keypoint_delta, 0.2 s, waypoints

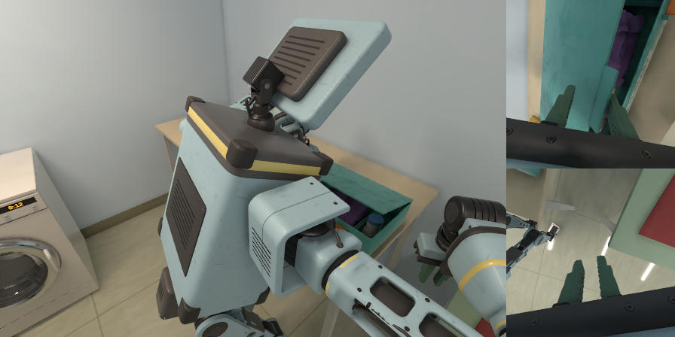R 405 546 350, 0 100 4, 95 1 -31, 20. L 213 525 768, 47 80 36, -63 59 -49, 44. Base. Camera 1547, -1 55 84, 100 2 0

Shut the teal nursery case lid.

R500500500 L499502500504498502498503498 B500500500
